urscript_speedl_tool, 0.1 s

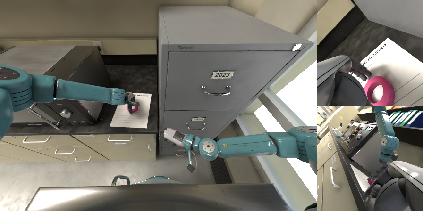R 13 516 213, -49 82 30, -70 -57 43, 0, tips 21 44 81, 17 48 125, 6 43 75. L -169 526 422, 0 100 0, 2 0 -100, 85, tips 15 3 125, 21 -97 125, 4 -97 125. Camera 1450, 0 78 63, 100 0 0

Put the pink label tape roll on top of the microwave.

speedl(in_tool([0.000, 0.000, 0.000, 0.00, 0.00, 0.00]), a=5) # right
rq_move(255) # right
set_thumb([0.000, 0.000, 0.000]) # right
set_index([0.000, 0.000, 0.000]) # right
set_middle([0.000, 0.000, 0.000]) # right
speedl(in_tool([0.000, 0.000, 0.022, 0.00, 0.00, 0.00]), a=5) # left
rq_move(27) # left
set_thumb([0.000, 0.000, 0.000]) # left
set_index([0.000, 0.000, 0.000]) # left
set_middle([0.000, 0.000, 0.000]) # left
